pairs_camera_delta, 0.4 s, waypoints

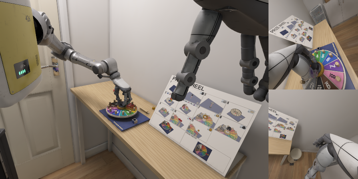R 118 -1 231, -5 93 38, 99 -1 17, 104, tips 9 -10 133, 25 112 135, 7 113 135, -11 113 131. L -72 77 965, -5 92 39, -86 -24 45, 23, tips 15 -30 134, 26 -68 135, 7 -72 135, -11 -44 64. Base. Camera 519, 5 -93 -38

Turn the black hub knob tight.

R: position x=+0 y=+0 z=+0 | L: position x=-1 y=+1 z=+0 rotation rx=-3.1 ry=+46.5 rz=+19.7 grip=-15 thumb thumb_x=+1 thumb_y=-18 thumb_z=-5 index index_x=-1 index_y=+8 index_z=-2 middle middle_x=+0 middle_y=+7 middle_z=-2 ring ring_x=+0 ring_y=-1 ring_z=-3 | base forward=+0 left=+0 turn_left=+0.0
